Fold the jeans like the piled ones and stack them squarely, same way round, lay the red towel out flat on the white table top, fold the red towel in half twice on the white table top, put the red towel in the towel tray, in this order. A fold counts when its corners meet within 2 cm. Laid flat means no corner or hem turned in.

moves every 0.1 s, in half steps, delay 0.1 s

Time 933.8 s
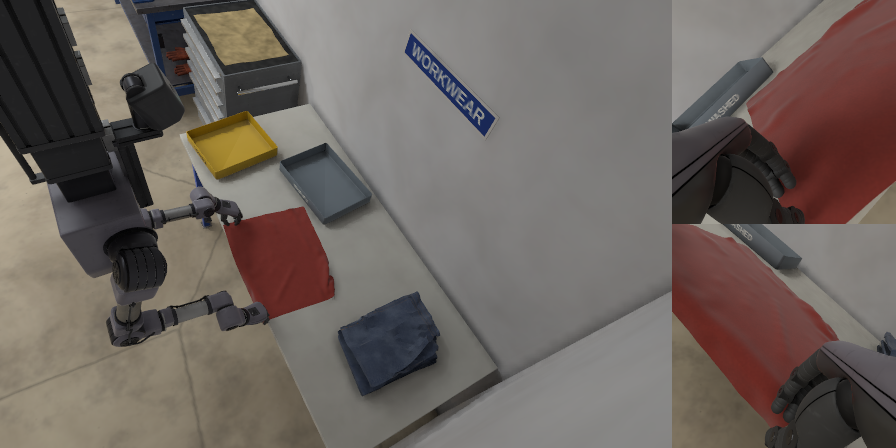C555 R484898407504600504576495565016t515531625i522563625m505562626r488563621l468564609e392826364 L448898516504600502404504472021t515473625i522437625m505436625r488436622l468436609e361830462

R527468497509480496500t500491500i501509500m500509500r499509500l498510500 L500478500
R537470495510476494500 L503480499
R540470495510474494500 L502478501
R537472495510474494500 L500480500
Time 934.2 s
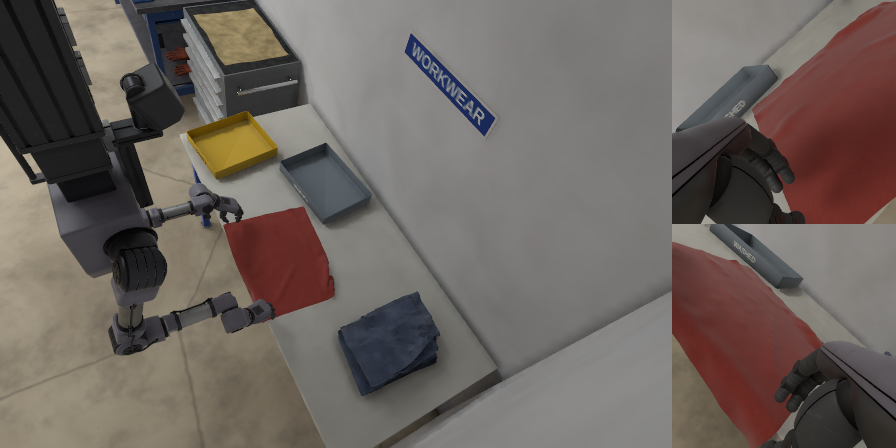C555 R489891407506599509568489573040t515520625i523574625m505574626r487574621l466575609e397826357 L448892516505600502404505472026t515474624i522432625m505432625r487432622l467432609e360830461

R537470495510474494500 L500480500
R537470495512474495500 L500480500
R539470496512474495500 L500478500
R540472495510474494500 L501480498
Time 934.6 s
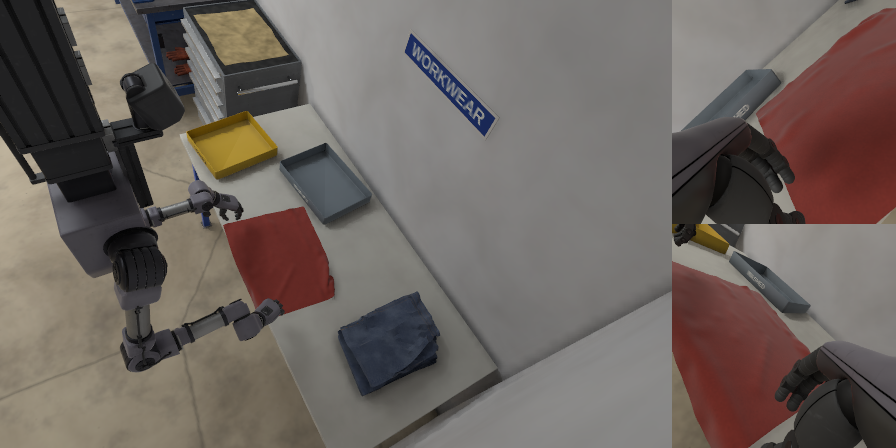C555 R497884406508598518552481583041t515519625i523575625m505575626r487575621l466576609e409825345 L448888516505600502404505472026t515474624i522432625m505432625r487432622l467431609e359830461

R540470495510474494500 L500478500
R540470495512474495500 L499480502
R540472495512474495500 L499480502
R540472495512474495500 L500480500
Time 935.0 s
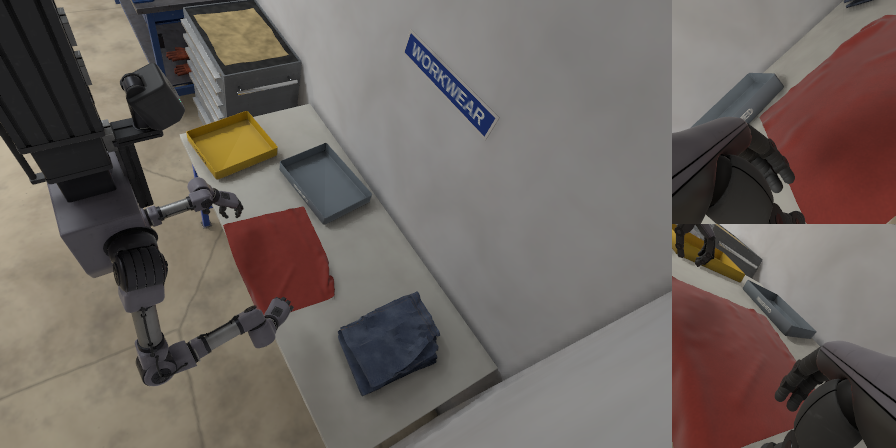C555 R505878406508596526534473590041t515519625i523575625m505575626r487575621l466576609e423822336 L448883516505600502404506472026t515474624i522432625m505432625r487432622l467431609e359829460

R535474494510476494500 L500480500
R523482497506486497500
R508492498503494499500 L500496500
hold
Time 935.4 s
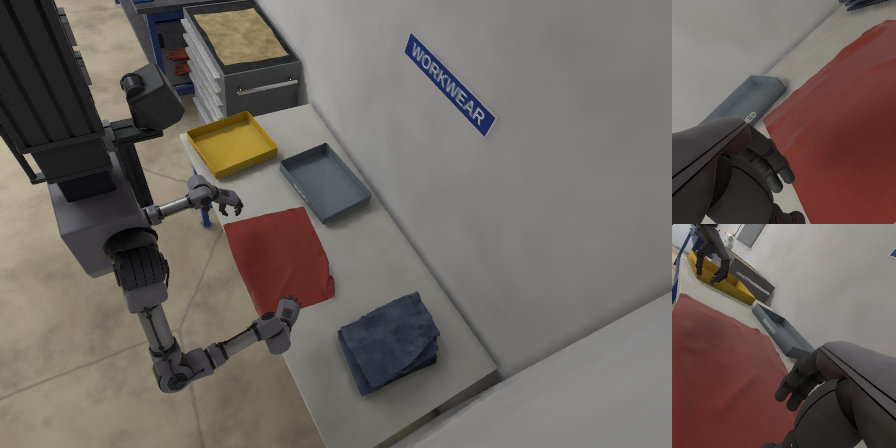C555 R512873405507594534518466592041t515519625i523575625m505575626r487575621l466576609e435818332 L448880516505600502404505472026t515474624i522432625m505432625r487432622l467431609e359829460

hold
B501500500
B508499500
B521497500
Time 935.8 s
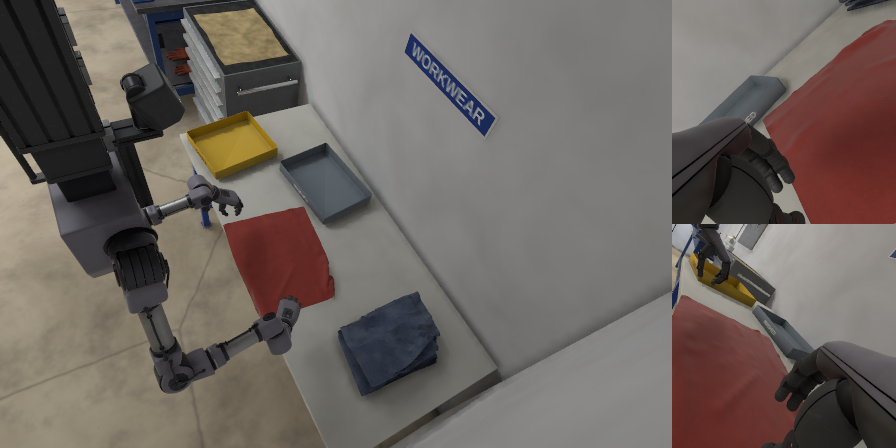C555 R512873405506594534518466592041t515519625i523575625m505575626r487575621l466576609e436818332 L448880516505600502404505472026t515474624i522432625m505432625r487432622l467431609e360829460

R505498503 B537494500
B550492500
B558491500
B559490500
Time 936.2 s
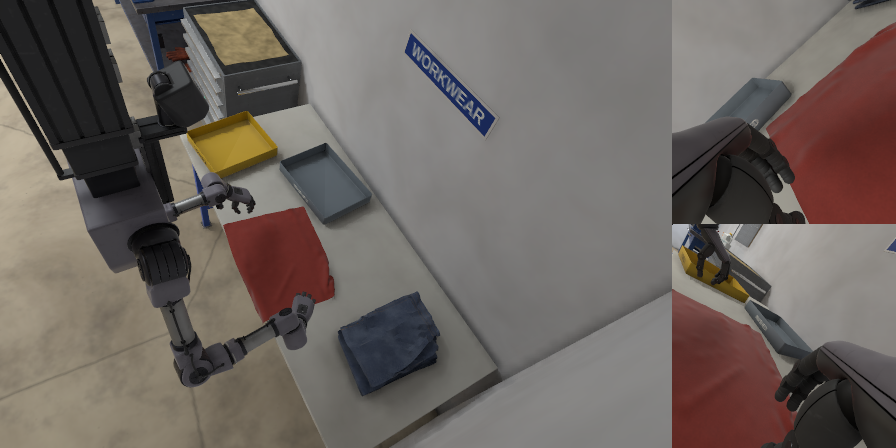C555 R527873411507594534518465592041t515519625i523575625m505575626r487575621l466576609e448818336 L464880521505600502404506472026t515474624i522432625m505432625r487432622l467431609e372829464

B559490500
B552492500
B540494500
B526496500
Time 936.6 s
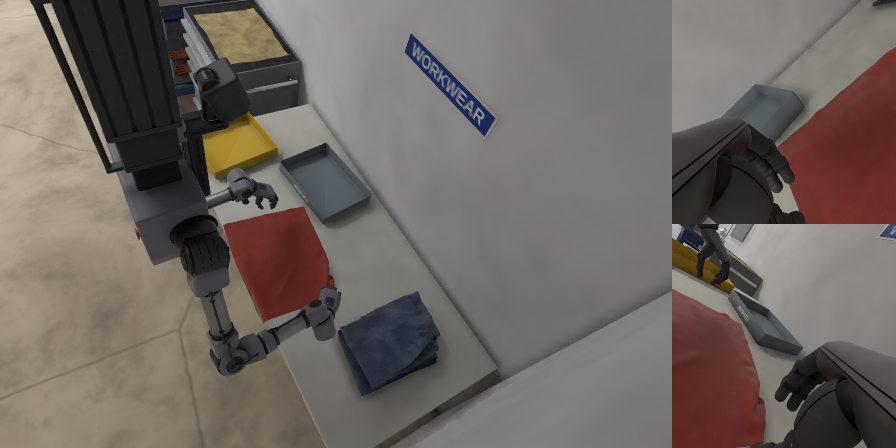C555 R550872419507594534518465592041t515519625i523575625m505575626r487575621l466576609e471818344 L486880529505600502404506472026t515474624i522432625m505432625r487432622l467431609e395829472

B512498500
hold
hold
hold
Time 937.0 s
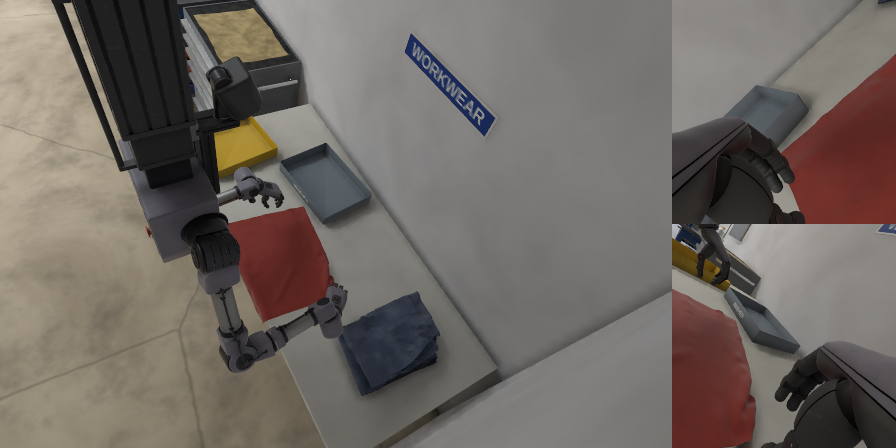C555 R554873420506594534518466592041t515519625i523575625m505575626r487575621l466576609e478818347 L490880531505600502404505472026t515474624i522432625m505432625r487432622l467431609e402829475

hold
hold
hold
R494510515494490499500
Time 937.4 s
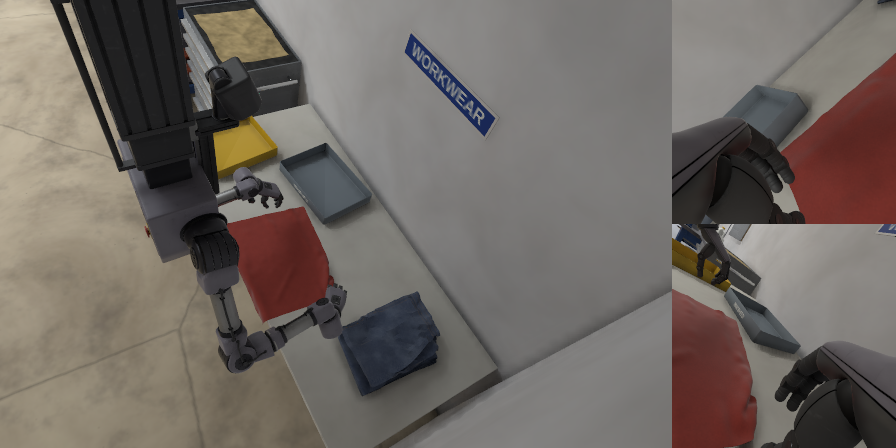C555 R554873420506594534518465592041t515519625i523575625m505575626r487575621l466576609e477818347 L490880531505600502404505472026t515474624i522432625m505432625r487432622l467431609e401829475

R489520528487478499500t500497499i500503500m500503499r500503500l499503500
R484524537482472499500
R486524533482472499500i500502500l500502500
R485524531483474497500t500499500m500501500
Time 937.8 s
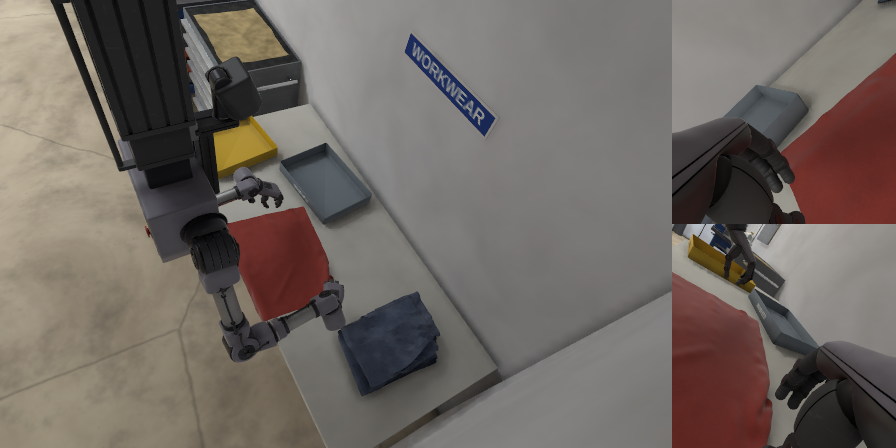C555 R551877425503597526503474597046t515517624i523578625m505577625r486578621l465578609e479822356 L490880531505600502404505472026t515474624i522432625m505432625r487432622l467431609e401829475

R484524532483474497500
R485524535480472498500
R485522535482472499500
R486522533482472499500
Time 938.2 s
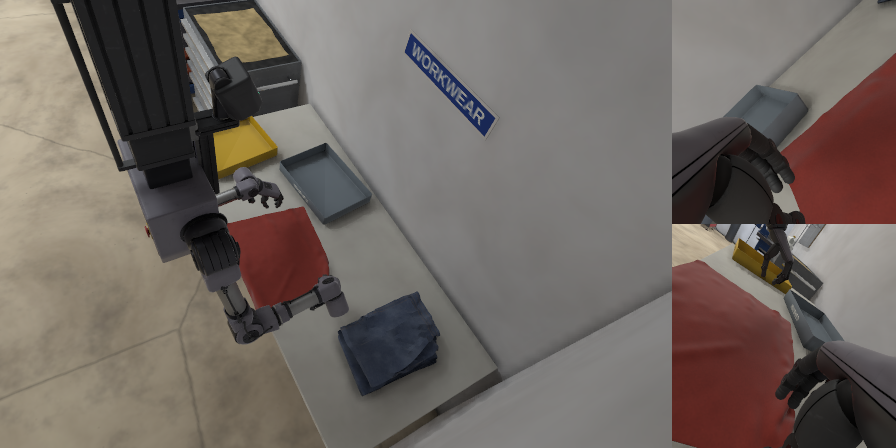C555 R548882432500599514484487598047t515516624i523578625m505578625r486578621l465578609e480826371 L490880531505600502404505472026t515474624i522432625m505432625r487432622l467431609e401829475

R484524532482474499500
R485530531485478498500
R487536527488482498500
R489550519492488498500
